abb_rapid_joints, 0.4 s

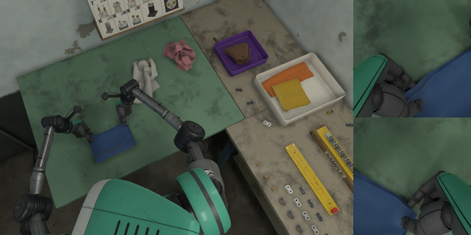R joints 56 18 -49 56 64 -83 28, 532 -86 849, -63 30 -72, 77 14 -62, 7, tips 15 31 125, 15 63 125, 6 44 74, -10 40 66, -21 39 60. L joints 58 19 -55 58 68 -81 32, 525 69 849, -63 -30 -72, -77 13 62, 7, tips 15 -31 124, 16 -62 126, 6 -43 74, -10 -41 66, -22 -40 59. Torso joints 311. Base. Camera -13 -105 2042, 35 -17 -92, -44 -90 0
T_ROB_R: MoveAbsJ [55.9,18.0,-48.9,55.7,64.1,-83.4,28.0], vmax, fine, tool0;
T_ROB_R: g_MoveTo 7.2;
T_ROB_R: Set_thumb [14.9,31.1,124.6];
T_ROB_R: Set_index [15.2,62.7,125.2];
T_ROB_R: Set_middle [6.4,43.8,74.5];
T_ROB_R: Set_ring [-9.9,40.0,66.2];
T_ROB_R: Set_little [-20.9,39.3,59.8];
T_ROB_L: MoveAbsJ [57.6,19.3,-55.4,58.2,68.4,-80.8,32.3], vmax, fine, tool0;
T_ROB_L: g_MoveTo 6.9;
T_ROB_L: Set_thumb [15.4,-30.9,124.5];
T_ROB_L: Set_index [15.6,-62.3,125.6];
T_ROB_L: Set_middle [6.5,-43.2,74.3];
T_ROB_L: Set_ring [-10.0,-40.5,66.3];
T_ROB_L: Set_little [-21.5,-39.6,59.2];
Set_torso [311.0];
Set_base [0.0,0.0,0.0];

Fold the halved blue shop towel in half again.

T_ROB_R: MoveAbsJ [60.2,14.1,-48.7,46.4,63.9,-82.9,24.2], vmax, fine, tool0;
T_ROB_R: g_MoveTo 10.6;
T_ROB_R: Set_thumb [14.9,28.7,124.6];
T_ROB_R: Set_index [15.2,64.3,125.1];
T_ROB_R: Set_middle [6.3,43.1,74.3];
T_ROB_R: Set_ring [-9.9,40.0,65.8];
T_ROB_R: Set_little [-21.2,39.4,59.5];
T_ROB_L: MoveAbsJ [61.2,15.3,-55.0,49.3,68.5,-80.7,28.4], vmax, fine, tool0;
T_ROB_L: g_MoveTo 10.0;
T_ROB_L: Set_thumb [15.4,-28.7,124.5];
T_ROB_L: Set_index [15.6,-64.5,125.6];
T_ROB_L: Set_middle [6.4,-43.2,74.3];
T_ROB_L: Set_ring [-10.0,-40.7,65.9];
T_ROB_L: Set_little [-21.4,-39.6,59.3];
